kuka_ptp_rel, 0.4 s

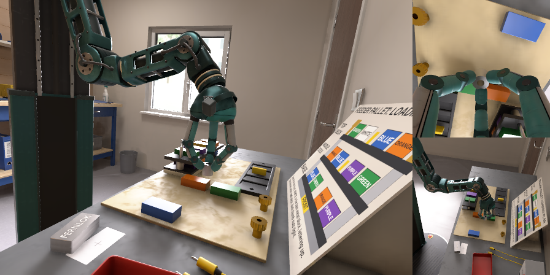R joints -24 15 93 -12 -68 -163, 499 166 103, 1 0 -100, -99 -14 -1, 18, tips 0 -18 152, 15 9 152, -15 8 152. Torso joints 827. Base. Camera 799 -158 235, -69 71 -17, 70 71 10

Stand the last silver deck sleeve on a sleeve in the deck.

PTP_REL {A1 -10.59, A2 -8.42, A3 18.09, A4 -3.53, A5 -10.77, A6 3.98}
GRIP(3.0)
